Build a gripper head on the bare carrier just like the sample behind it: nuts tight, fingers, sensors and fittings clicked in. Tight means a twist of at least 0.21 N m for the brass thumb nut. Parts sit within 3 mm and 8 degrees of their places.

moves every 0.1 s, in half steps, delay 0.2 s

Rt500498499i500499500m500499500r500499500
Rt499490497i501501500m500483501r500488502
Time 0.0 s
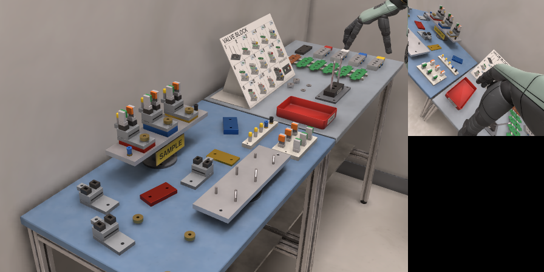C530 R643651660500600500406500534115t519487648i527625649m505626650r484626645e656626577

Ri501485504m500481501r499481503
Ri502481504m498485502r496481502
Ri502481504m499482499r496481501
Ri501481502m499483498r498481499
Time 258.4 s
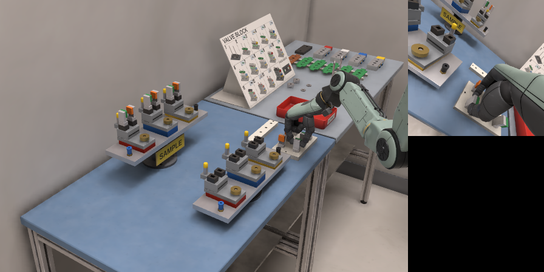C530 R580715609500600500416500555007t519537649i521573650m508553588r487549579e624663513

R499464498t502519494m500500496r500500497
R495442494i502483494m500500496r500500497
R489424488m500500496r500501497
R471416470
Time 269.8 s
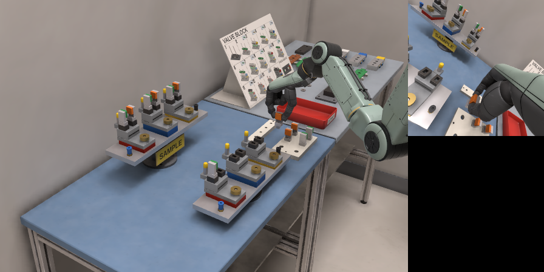C530 R562688608500600501418499557005t519539648i521575649m508552579r487549571e618661519

R428454400498498501500m500501498r500501498
R424468397
R423476396
R424484393t502516495m500501500r499502499
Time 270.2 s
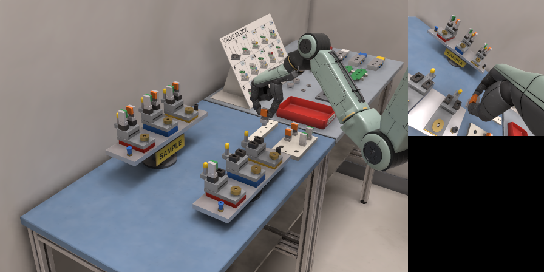C530 R547676587500600501418499557006t520539648i521575649m508553576r487550568e615662512

R425490395
R424498397
R427506398498498501500
R433514406
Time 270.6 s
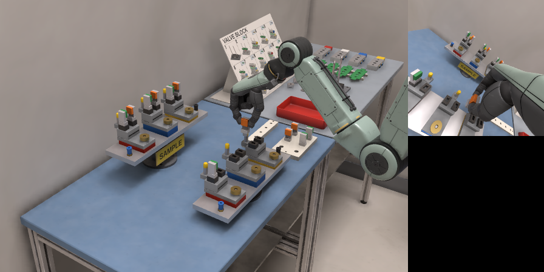C530 R531673564500600501418500557006t519539648i521575649m508554576r486552567e612663504

R442522420
R454530438
R468536456498498501500
R484534477
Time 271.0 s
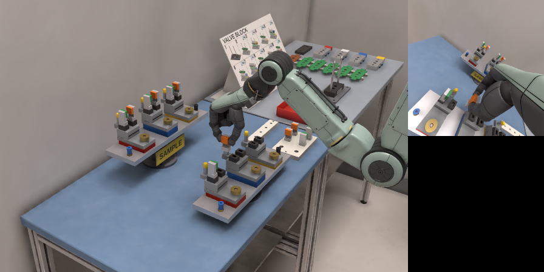C530 R517677545500600501417500556006t520539648i521575649m508554576r486552567e610664498

R496528493
R500516500
R501506502
hold
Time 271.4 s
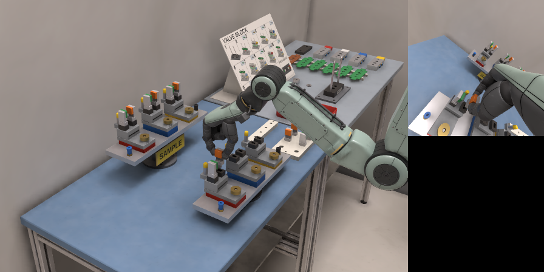C530 R513684540500600500417500556006t519539648i521575649m508554576r486552567e611664496

hold
hold
R501502497500504500500
R502504495500508500500
R503506496500506500500
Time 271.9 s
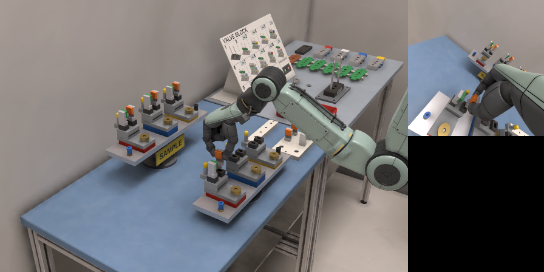C530 R513684540500600500417500556006t519539648i521575649m508554576r486552567e612664496

R500504500
R499504503
R499504503
R498506501
